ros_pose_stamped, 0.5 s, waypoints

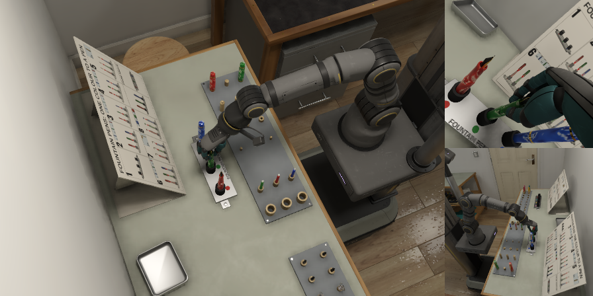R 560 -23 963, -1 0 -100, 100 1 -1, 3, tips 13 31 104, 18 50 106, 3 44 105. Base. Camera 776 476 2148, -19 -39 -90, -92 38 3
pose: {position: {x: 0.5596, y: -0.0233, z: 0.9634}, orientation: {x: -0.704, y: -0.710, z: 0.003, w: 0.002}}
gripper: {position: 0.0029}
thumb: {thumb_x: 0.0127, thumb_y: 0.0314, thumb_z: 0.1037}
index: {index_x: 0.0177, index_y: 0.0499, index_z: 0.1056}
middle: {middle_x: 0.0028, middle_y: 0.0439, middle_z: 0.1050}
base: {forward: 0.0000, left: 0.0000, turn_left: 0.000}

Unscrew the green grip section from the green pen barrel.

pose: {position: {x: 0.5593, y: -0.0242, z: 0.9642}, orientation: {x: -0.348, y: -0.937, z: 0.002, w: 0.001}}
gripper: {position: 0.0000}
thumb: {thumb_x: 0.0138, thumb_y: 0.0421, thumb_z: 0.0995}
index: {index_x: 0.0169, index_y: 0.0387, index_z: 0.1014}
middle: {middle_x: 0.0038, middle_y: 0.0408, middle_z: 0.1029}
base: {forward: 0.0000, left: 0.0001, turn_left: 0.000}
